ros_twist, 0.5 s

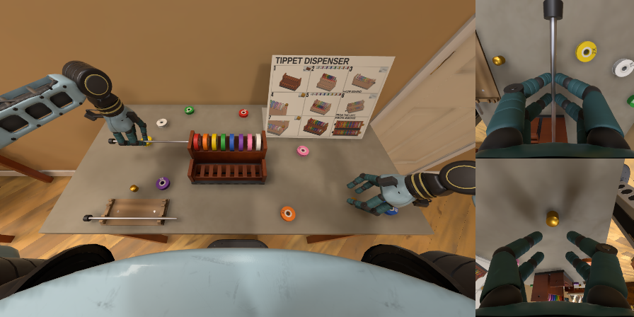R 285 -372 56, 15 39 -91, -94 35 0, 35, tips 19 -26 131, 19 25 131, -19 26 131, -19 -26 131. L 466 345 107, 0 0 -100, 100 -1 0, 1, tips 19 6 130, 19 -10 130, -19 -10 130, -19 7 130. Base. Head 0 58. Camera 121 0 542, 53 0 -85, 0 -100 0

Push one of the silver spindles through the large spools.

right_twist: {linear: {x: 0.000, y: 0.000, z: 0.000}, angular: {x: 0.00, y: 0.00, z: 0.00}}
right_gripper: {position: 0.035}
right_thumb: {thumb_x: 0.000, thumb_y: 0.000, thumb_z: 0.000}
right_index: {index_x: 0.000, index_y: 0.000, index_z: 0.000}
right_middle: {middle_x: 0.000, middle_y: 0.000, middle_z: 0.000}
right_ring: {ring_x: 0.000, ring_y: 0.000, ring_z: 0.000}
left_twist: {linear: {x: -0.002, y: -0.021, z: -0.001}, angular: {x: 0.00, y: 0.00, z: 0.00}}
left_gripper: {position: 0.000}
left_thumb: {thumb_x: 0.000, thumb_y: 0.000, thumb_z: 0.000}
left_index: {index_x: 0.000, index_y: 0.000, index_z: 0.000}
left_middle: {middle_x: 0.000, middle_y: 0.000, middle_z: 0.000}
left_ring: {ring_x: 0.000, ring_y: 0.000, ring_z: 0.000}
cmd_vel: {linear: {x: 0.000, y: 0.000}, angular: {z: 0.000}}
head: {pan: 0.00, tilt: 0.00}
